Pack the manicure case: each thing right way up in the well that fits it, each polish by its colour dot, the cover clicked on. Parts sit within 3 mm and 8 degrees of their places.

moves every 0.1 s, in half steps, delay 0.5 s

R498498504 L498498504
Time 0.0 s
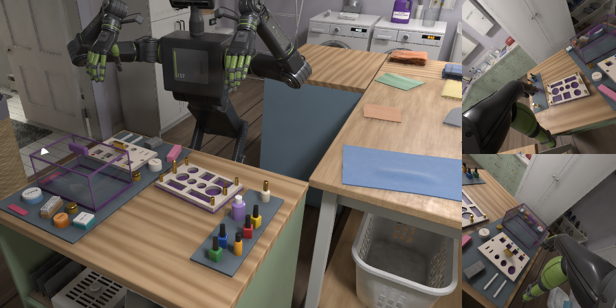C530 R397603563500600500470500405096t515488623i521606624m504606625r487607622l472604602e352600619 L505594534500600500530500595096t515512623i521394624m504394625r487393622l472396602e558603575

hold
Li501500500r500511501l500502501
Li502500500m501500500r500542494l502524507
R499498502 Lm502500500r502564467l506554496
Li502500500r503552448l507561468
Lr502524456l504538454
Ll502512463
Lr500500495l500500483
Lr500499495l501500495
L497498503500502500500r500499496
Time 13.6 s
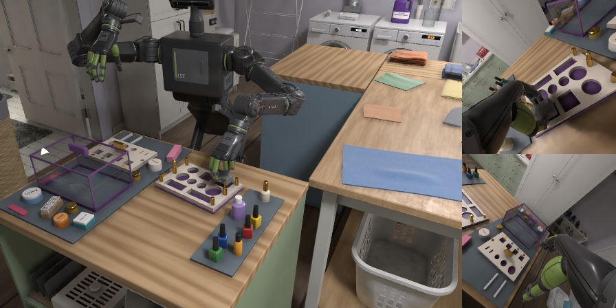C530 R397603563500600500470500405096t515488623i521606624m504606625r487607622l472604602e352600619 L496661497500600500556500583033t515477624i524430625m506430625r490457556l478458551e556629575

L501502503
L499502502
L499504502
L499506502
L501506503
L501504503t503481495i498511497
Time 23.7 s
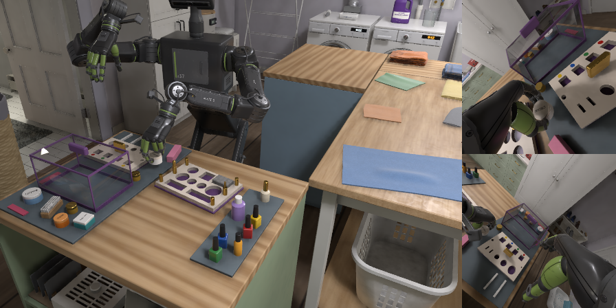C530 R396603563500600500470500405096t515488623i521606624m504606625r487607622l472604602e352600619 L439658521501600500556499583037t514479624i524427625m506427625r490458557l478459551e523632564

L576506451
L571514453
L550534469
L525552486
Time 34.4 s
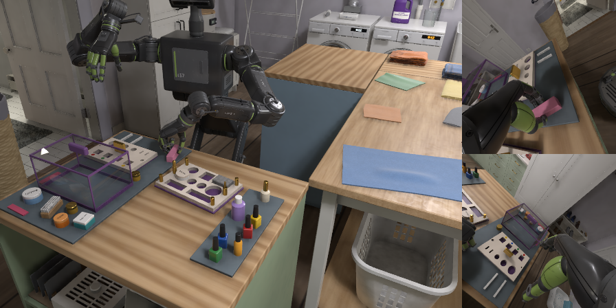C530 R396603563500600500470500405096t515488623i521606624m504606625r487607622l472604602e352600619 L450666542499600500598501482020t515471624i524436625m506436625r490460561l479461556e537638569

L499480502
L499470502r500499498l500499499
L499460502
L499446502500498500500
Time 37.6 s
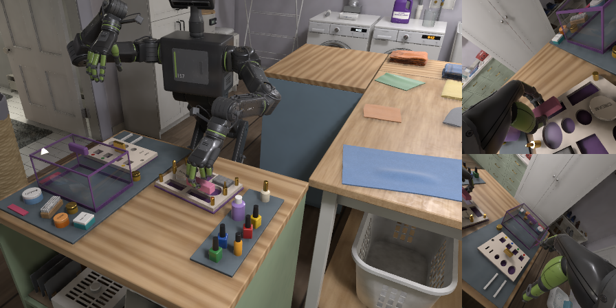C530 R397603563500600500470500405096t515488623i521606624m504606625r487607622l472604602e352600619 L480657480500600500555500583020t515470624i523436625m507436625r490458556l478458551e532624564

hold
hold
L499498502
L497498501
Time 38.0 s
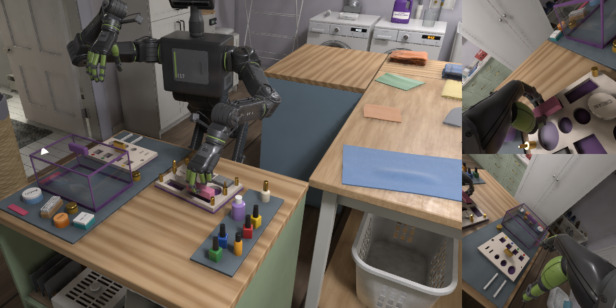C530 R396603563500600500470500405096t515488623i521606624m504606625r487607622l472604602e352600619 L480661480500600499555501583020t515470624i523436625m507436625r490458556l478458551e532626564

L496498500
L496500498
L498500499
L500500500
L500502500
L499502502
L499502502
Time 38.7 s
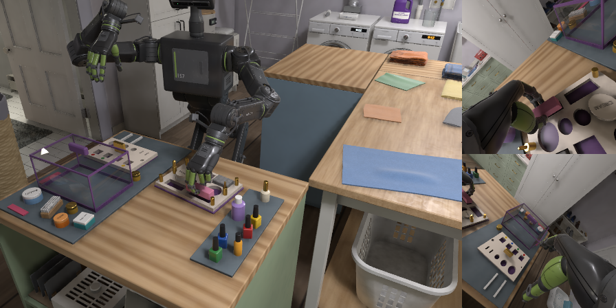C530 R396603563500600500470500405096t515488623i521606624m504606625r487607622l472604602e352600619 L479661480500600499556501583020t515470624i523436625m507436625r490458556l478458551e531626564

L501502503
L498504504
L498504504
L498504504
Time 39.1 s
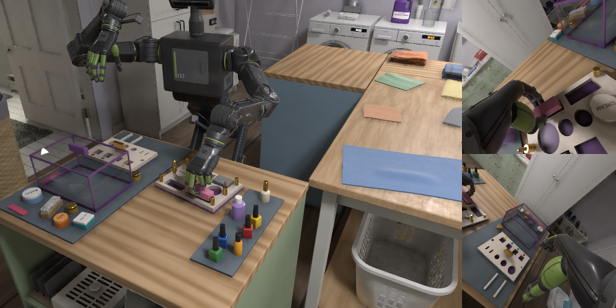C530 R396603563500600500470500405096t515488623i521606624m504606625r487607622l472604602e352600619 L479662479500600500555500583020t515470624i523436625m507436625r490458556l478458551e530626564

L499506502
L499506502
Lt501482494i499509497r499499500
L500500504
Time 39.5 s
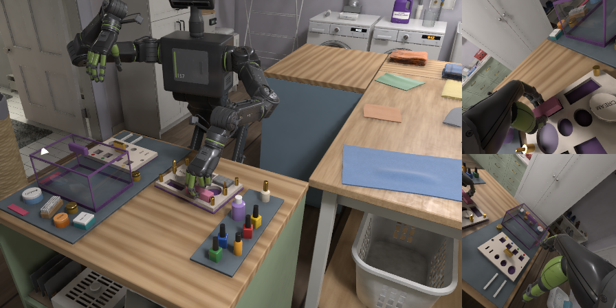C530 R396603563500600500470500405096t515488623i521606624m504606625r487607622l472604602e352600619 L479663479500600499555501583020t515471624i523436625m507436625r490458556l478458551e530627564

hold
L501498503
hold
hold
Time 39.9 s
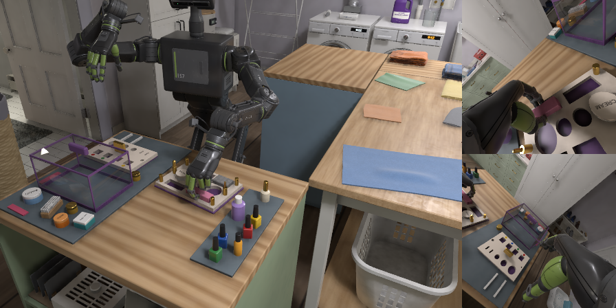C530 R396603563500600500470500405096t515488623i521606624m504606625r487607622l472604602e352600619 L479665479500600500556501583020t515471624i523436625m507436625r490458556l478458551e530628564

hold
Lt501491498i500504499m499505498
Lt500500501i500501500m500501500
Lt500502500i500498500m500498500
Lt500503500i500496500m500495500
Lt500503499i500495500m500495500
hold
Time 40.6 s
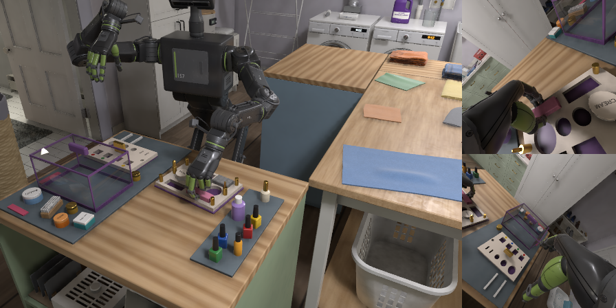C530 R396603563500600500470500405096t515488623i521606624m504606625r487607622l472604602e352600619 L479665479500600499556501583020t515471624i524436625m507436625r489457556l478458551e531628564

Lt500502500m500498500r500501502l500501501
L499498502i500499500r500502506l501502505
L499492502t501501500i500499500r500501504l500501504
L499484502r500501503l500501503
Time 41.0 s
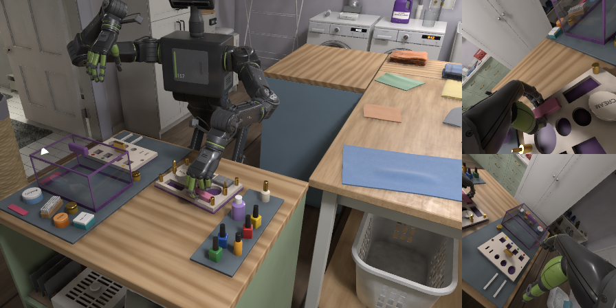C530 R396603563500600500470500405096t515488623i521606624m504606625r487607622l472604602e352600619 L479665479500600499556501583025t515473624i524434625m507434625r489457556l478458551e531628564

L499470502r500500502l500500502
L499458502
L500444506r500500502e500470496
L500434511r500500502l500500502e502466494
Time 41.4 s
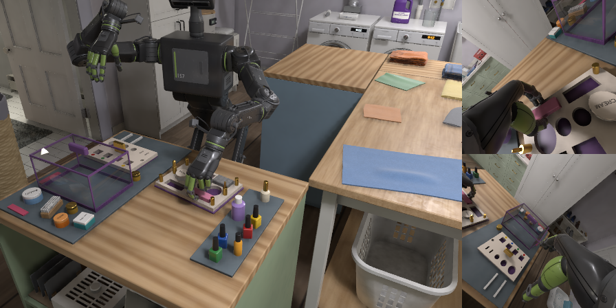C530 R396603563500600500470500405096t515488623i521606624m504606625r487607622l472604602e352600619 L479665479500600499555501583031t514476624i524430625m507430625r490459558l478459553e530628564

L504428523500502500500e514472502
L507430546500504500500r500500502e534482507
L511438567500504500500l501500501
L515458584500504500500r500500502
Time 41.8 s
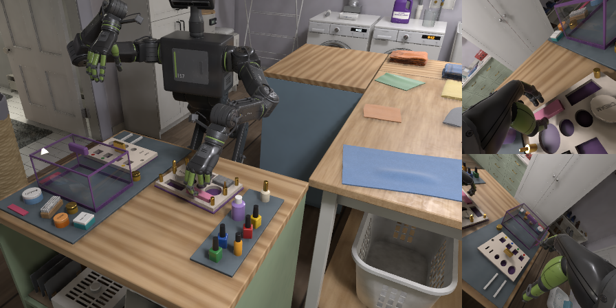C530 R396603563500600500470500405096t515488623i521606624m504606625r487607622l472604602e352600619 L479660479500600499555501583032t515477624i524430625m507430625r490459562l478460557e530625563

L517468589502506501500
L518472592502506501500l500501501
L518472592502506501500
L517474589503506499500
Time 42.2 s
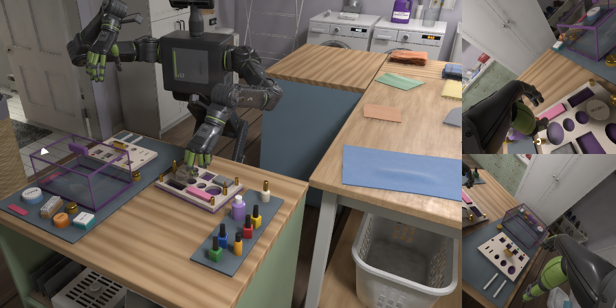C530 R396603563500600500470500405096t515488623i521606624m504606625r487607622l472604602e352600619 L480645484500600499557501582032t515477624i524430625m507430625r490459564l478460558e535619564

L517474589503506499500e547488528
L517474589503506499500
L517472591502506501500
L517472591502506501500
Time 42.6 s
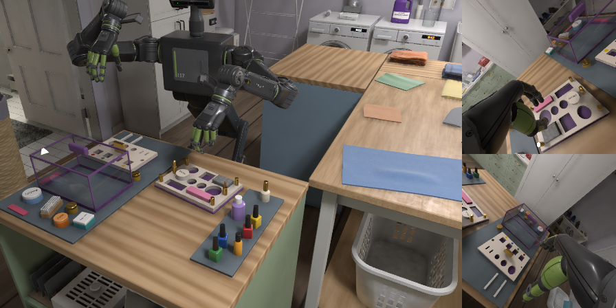C530 R397603563500600500470500405096t515488623i521606624m504606625r487607622l472604602e352600619 L483637503499600498560502580032t515477624i524430625m507430625r490459566l479461559e549620570

L516474587503506499500
L515476584
L512480572502504501500
L509484558502504501500
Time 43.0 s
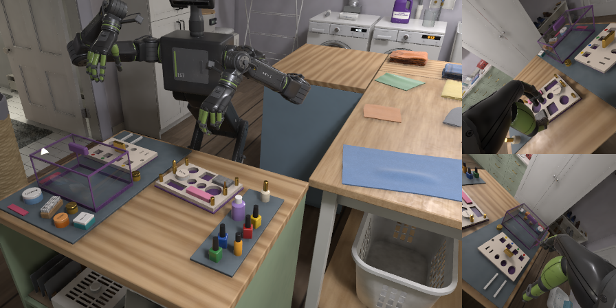C530 R397603563500600500470500405096t515488623i521606624m504606625r487607622l472604602e352600619 L487631522500600499563501578032t515477624i524430625m507430625r490459566l479461560e560619576

L506488544
L504490532502502501500
L503492519500502500500
hold
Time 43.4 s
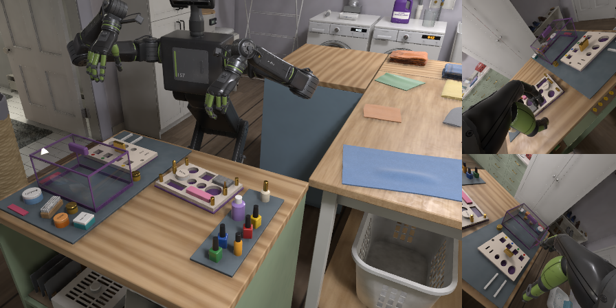C530 R397603563500600500470500405096t515488623i521606624m504606625r487607622l472604602e352600619 L491626541500600499566501575032t515477624i524430625m507430625r490459566l479461560e569616583

L500498504
hold
hold
hold
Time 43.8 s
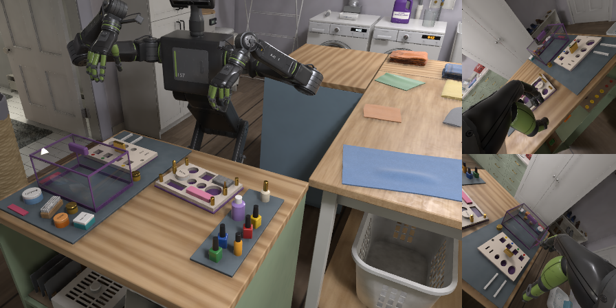C530 R397603563500600500470500405096t515488623i521606624m504606625r487607622l472604602e352600619 L493624551499600500567501574032t515477624i524430625m507430625r490459566l479461560e572615587

B500500502
B502500509
B504501519
B505501529
L500498500 B506501538
B508502548
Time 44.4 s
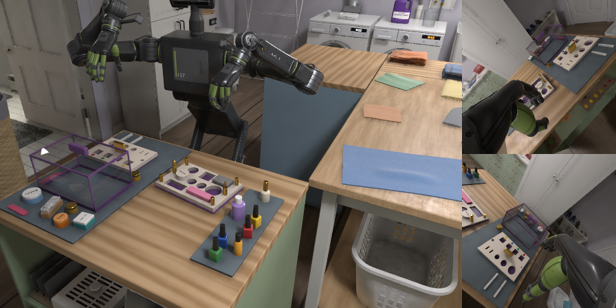C530 R397603563500600500470500405096t515488623i521606624m504606625r487607622l472604602e352600619 L493624552500600499568501574032t515477624i524430625m507430625r490459566l479461560e573614588

B510502556
B511502562
B511503568
B512503573
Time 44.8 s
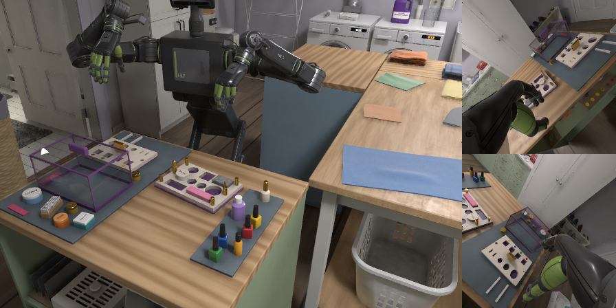C530 R402603558500600500475500403096t515488623i521606624m504606625r487607622l472604602e354600611 L499624552500600499564501577032t515477624i524430625m507430625r490459566l479461560e577614592

B513503576
B514503578
B513503578
B513503579
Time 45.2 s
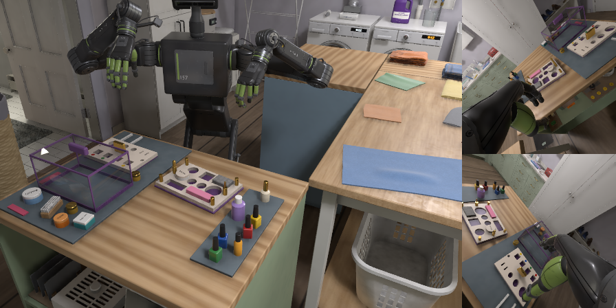C530 R420603546500600500491500400096t515488623i521606624m504606625r487607622l472604602e365600590 L517623555500600499550501586032t515477624i524430625m507430625r490459566l479461560e587614607

B513503576
B513503574
B512503570
B511502564
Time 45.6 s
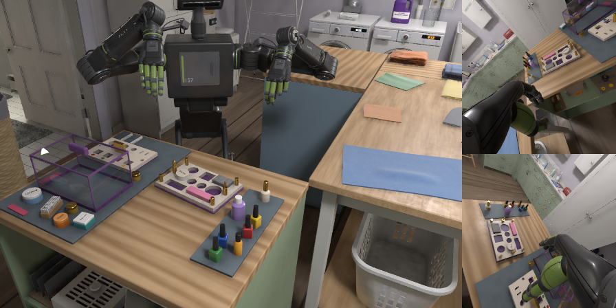C530 R449603533500600500514500401096t515488623i521606624m504606625r487607622l472604602e384600563 L541623564500600499529501596032t515477624i524430625m507430625r490459566l479461560e597614631

B510502557
B509502549
B507502541
B505501533
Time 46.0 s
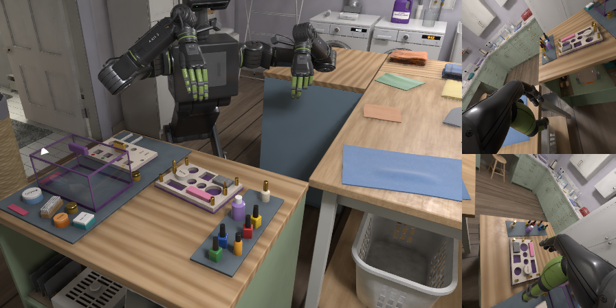C530 R480603527500600500537500407096t515488623i521606624m504606625r487607622l472604602e411600542 L562623580500600499506501600032t515477624i524430625m507430625r490459566l479461560e601614658

B504500523
B502500513
hold
hold
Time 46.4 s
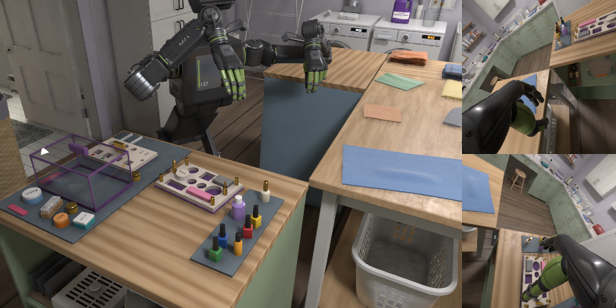C530 R505603528499600500553501415096t515488623i521606624m504606625r487607622l472604602e434600530 L576623594500600499488501599032t515477624i524430625m507430625r490459566l479461560e600614678

B500500500
hold
Ri501500500m501500500r500484501l500495502
Ri502500500r500456492l502471507
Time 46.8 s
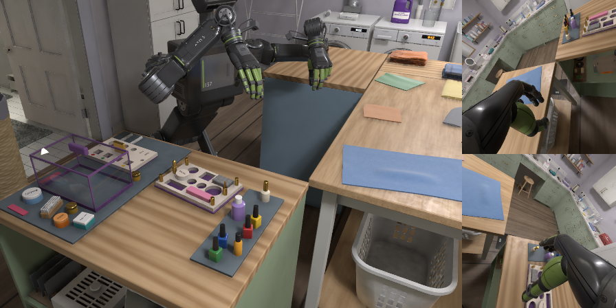C530 R515603529499600500560500420096t515488623i521606624m504606625r487607622l472604602e444600526 L581623601500600499480501598032t515477624i524430625m507430625r490459566l479461560e599614686

Rm502500500r502438465l506442491
Ri502500500r503452448l507441463
Rr502478457l505467455
Rl501493468
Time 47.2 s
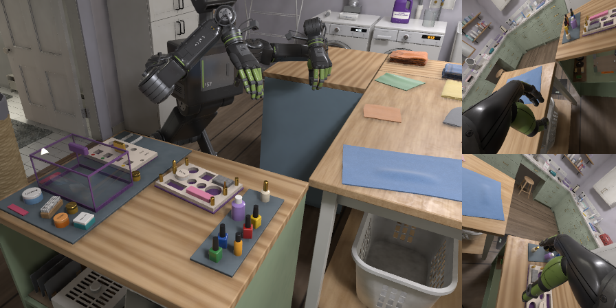C530 R515603530500600500560500420096t515488623i521606624m504606625r487607622l472604602e444600526 L581623601500600499480501598032t515477624i524430625m507430625r490459566l479461560e599614686

Rr500500495l500501489
Rr500500498
R492498499500502500500r500500498l500500498
R484500496500504500500t500501500i500499500m500499500r500500498l500500498e481494499
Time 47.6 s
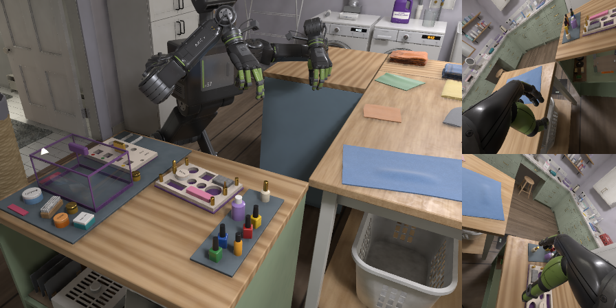C530 R515603529500600500560500420096t515488623i523605624m506606625r489543590l478546594e444600526 L581623601500600499480501598032t515477624i524430625m507430625r490459566l479461560e599614686

R473500493500506500500r500500498e464486498
R461502489500508500500t500502501i500498501m500497500l501500498e453484498
R449502483500512500500m500498500e439482501
R439504481500516500500t500503501i500497501m500497500r500501499e427478505
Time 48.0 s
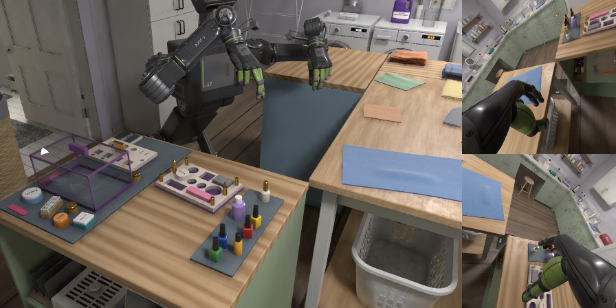C530 R515603529500600500560500420096t515488623i524605624m506606625r490540569l479539563e444600526 L581623601500600499480501598032t515477624i524430625m507430625r490459566l479461560e599614686

R427506479500518500500e414476510
R417504475500520500500t500504501i500498500m500497500e404474519
R414508473500522500500t500506501i500499500e403478525
R414508473500522500500t500503500m500498500e408482529
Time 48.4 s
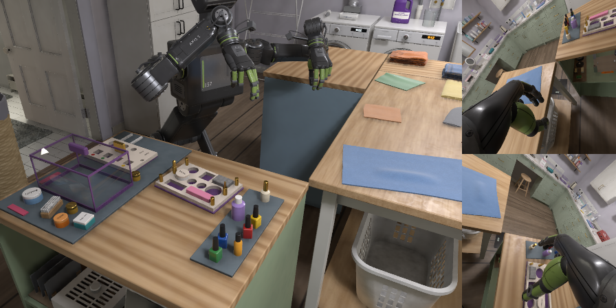C530 R510603528499600500556500417096t515489623i524604625m506605625r490540567l479539561e437597525 L581623601500600499480501598032t515477624i524430625m507430625r490459566l479461560e599614687

R414506471500522500500t500504501i500498500m500497500e419496529
R412506468500522500500t500513502i500492502m500492501r500500498l500500498e429516525
R413506471500522500500t500502500i500496500m500495500r500500501l500499500e438524524
R414504473500522500500t500500499i499500500m500499500r500500501l500500501e442522526
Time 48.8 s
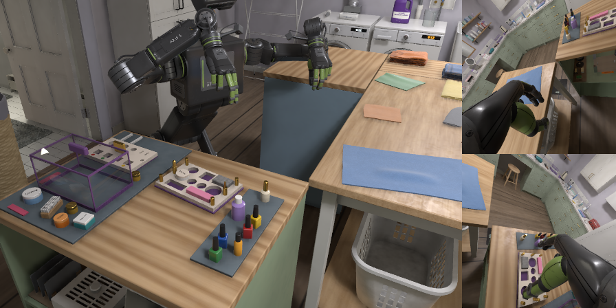C530 R495605523499600500544500410095t515492624i524601626m506602625r490540566l479539560e419592528 L581623601500600499480501598032t515477624i524430625m507430625r490459566l479461560e599614686

R414504473500522500500t500507500i500497500m500496500r500500499l500500499
R414502473500524500500t500500499i500498499r500501500l500501500
R414506473499522502500t500501499i500498499r500500501
R412510472499522502500t500498499i500499499m500496500r500500501l500500501
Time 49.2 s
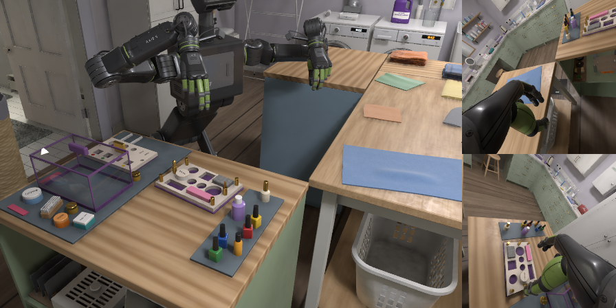C530 R476607516500600500528500404084t515499626i524598626m506598625r490540566l479539559e400592534 L581623601500600499480501598032t515477624i524430625m507430625r490459566l479461560e599615686

R414510473500522500500t500502500i500496500
R414508473500522500500t500505500i500497500
R414508473499522502500t500515500i500493501m500493499r500500497l501500498
R412510472499524502500t500503500i500496500m500495500r500500499l501500500
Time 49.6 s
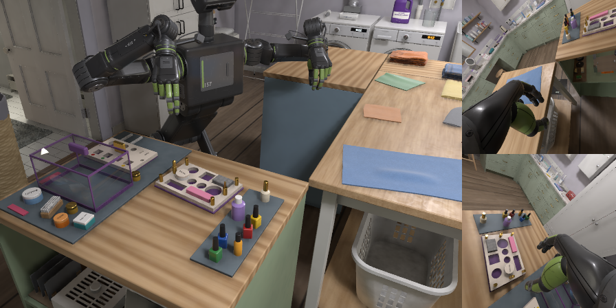C530 R457608510501600500511500401073t515505626i523593626m506592626r490540565l479539559e388597540 L581623601500600499480501598032t515477624i524430625m507430625r490459566l479461560e599615686

R411510474500522500500t500502500i500496500r500500501
R410508476500522500500t500501499i500498499m500496500l500500501
R413512481499522502500t500503500i500496500r500500501
R415516485499522502500t500504500i500493500m500495500
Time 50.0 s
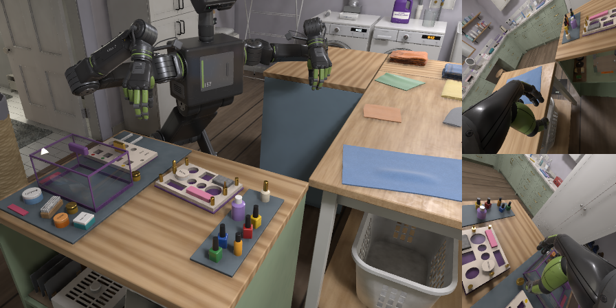C530 R438611503500600500495500400070t515505625i523590625m506589626r490540566l478539559e378603547 L581623601500600499480501598032t515477624i524430625m507430625r490459566l479461560e599615686

R415516487497520501500t500504500i500495500m500495500
R417518487498520499500t500504500i500495500m500495500
R422522490500518500500t500504500i500495500m501495500e483520532
R436528493499516502500t500504500m501496500e487522527
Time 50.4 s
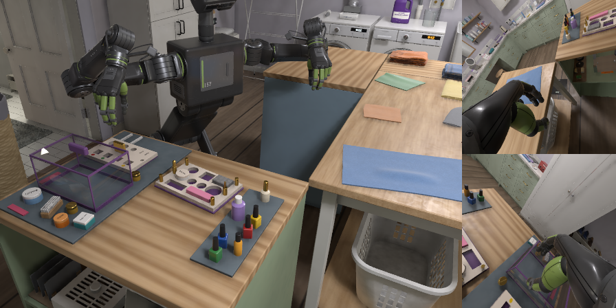C530 R418613497500600501478501403058t515511625i523585625m506583626r490540566l479539559e371608554 L581623601500600499480501598032t515477624i524430625m507430625r490459566l479461560e599615686

R458532496499510502500t500504500i500495500m500497500
R479534498500506500500t500505499m500497499r500500499
R493530501t500501500m500499500r500500499
R497520501t500505499i500497499m500497499
